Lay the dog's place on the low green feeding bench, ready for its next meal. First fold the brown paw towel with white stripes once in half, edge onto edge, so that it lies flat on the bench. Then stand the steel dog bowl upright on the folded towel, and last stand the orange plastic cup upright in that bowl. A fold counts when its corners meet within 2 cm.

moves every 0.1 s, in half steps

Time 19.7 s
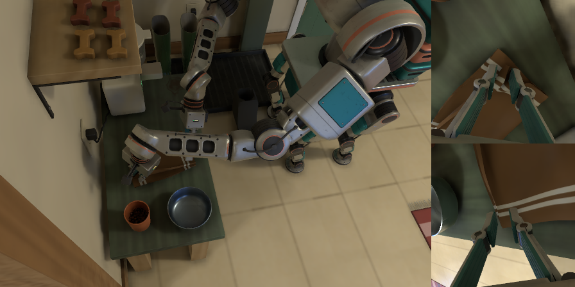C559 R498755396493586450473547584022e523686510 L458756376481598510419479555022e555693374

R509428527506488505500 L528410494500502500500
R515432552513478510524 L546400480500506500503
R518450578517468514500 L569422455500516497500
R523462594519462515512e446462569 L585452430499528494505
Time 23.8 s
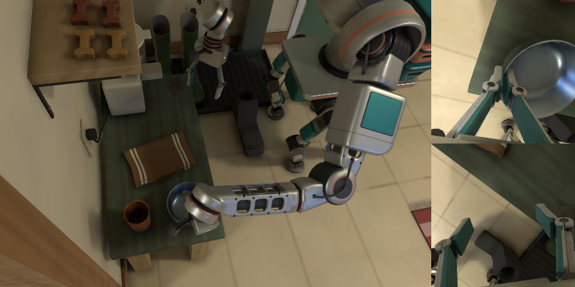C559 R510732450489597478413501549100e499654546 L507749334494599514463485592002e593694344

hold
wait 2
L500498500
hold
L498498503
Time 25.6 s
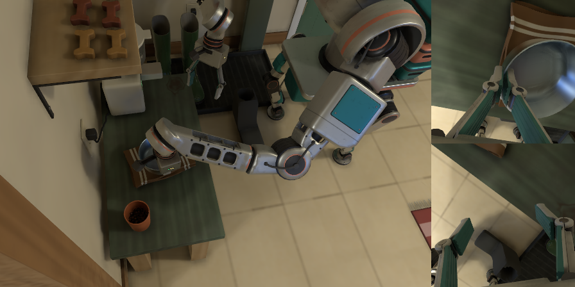C559 R510732450489597478413501549100e499654546 L481748377494599514462485591002e568697362

L483536528
L492534514500500500522
L499522504
hold
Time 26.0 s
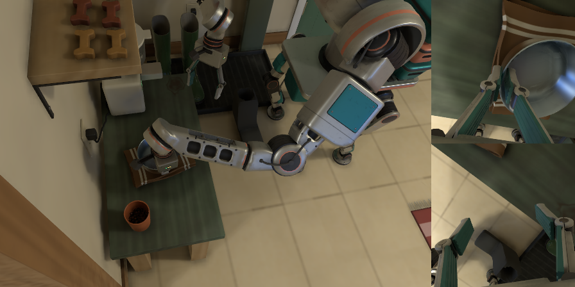C559 R510732450489597478413501549100e499654546 L479752380494599514462485591018e566699366

L501504498
hold
hold
hold
hold
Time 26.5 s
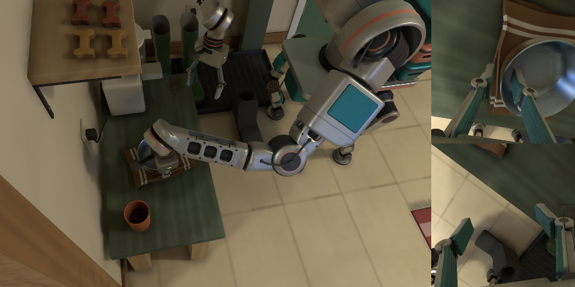C559 R510732450489597478413501549100e499654546 L479753379494599514462484591028e567699366

L502476497
L503450490499500502529
L499424472496498505500
L494412452492498507540
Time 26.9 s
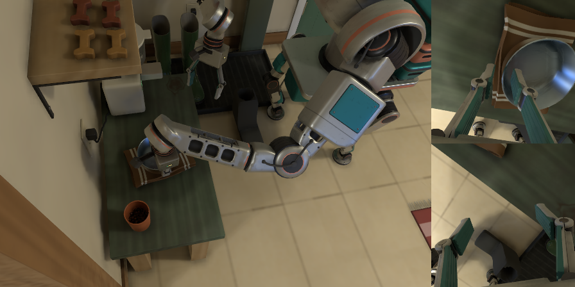C559 R510732450489597478413501549100e499654546 L479745377492599513462485591034e567697364

L484418426488496509540
L474430406484494510540
L465448392480492512540
L459464387479492514500
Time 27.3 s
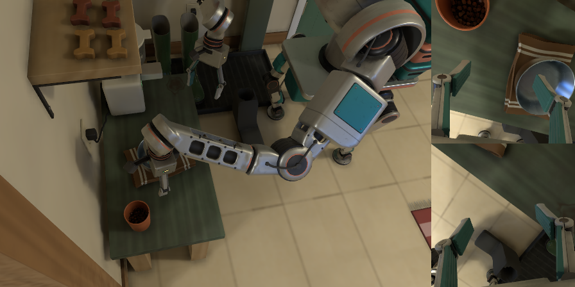C559 R510732450489597478413501549100e499654546 L475734362486599504460491591108e566691358

L458476386477492513500
L457484390479494514500
L463488405481494511500
L470492425485496509500
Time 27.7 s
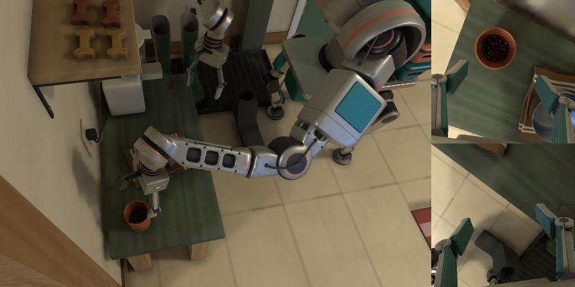C559 R510732450489597478413501549100e499654546 L469731345480598493457498590108e564686357

L482494455489496507500
L492498478
hold
L500500497499500502500
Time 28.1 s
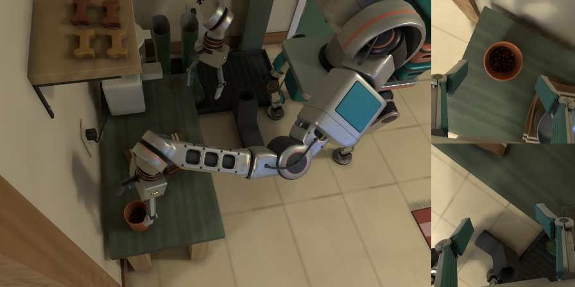C559 R510732450489597478413501549100e499654546 L467731341478597489456500590108e563685357

hold
hold
L493522499
L488546499
L484568498
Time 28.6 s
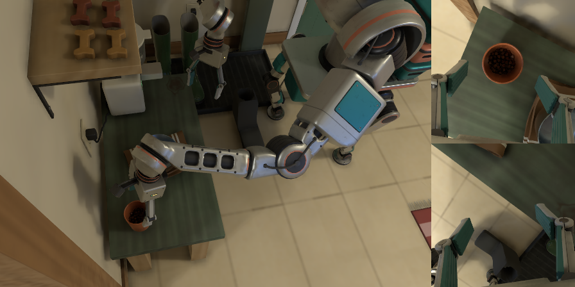C559 R510732450489597478413501549100e499654546 L466735340478597490456500590108e563685357

L482574496
L481570495
L484562495499502502500
L489542494
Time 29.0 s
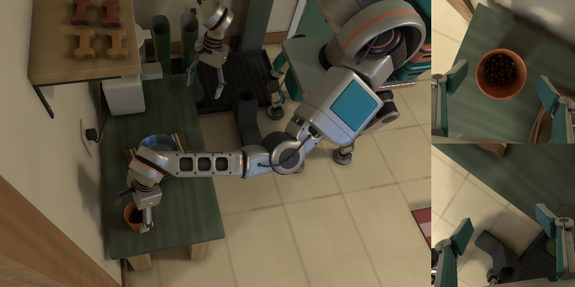C559 R510732450489597478413501549100e499654546 L463746339478597490456500590108e561687361

L496522499
hold
L500502500500500500460
L500500500500500500460
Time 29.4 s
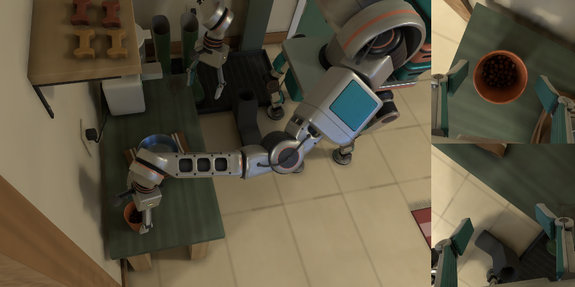C559 R510732450489597478413501549100e499654546 L463748339478597489457500590099e560687362

L500500500500500500460
L500500500500500500476
hold
hold
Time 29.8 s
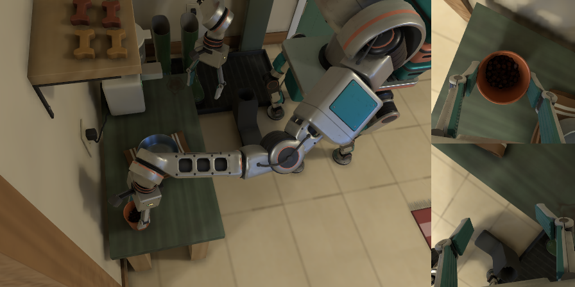C559 R510732450489597478413501549100e499654546 L463748339478597490457500590072e560687362

L500496500
L500476503
L501450506
L503422515
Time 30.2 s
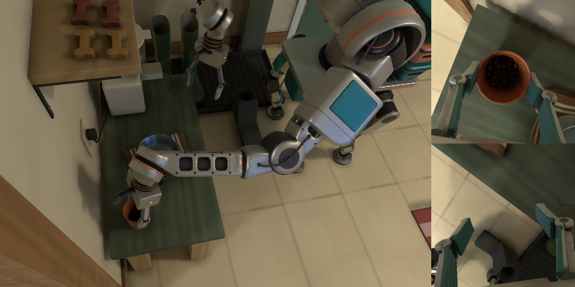C559 R510732450489597478413501549100e499654546 L463743340478597489457500590072e561687361

L505408527
L507416533
L505432532
L504458521
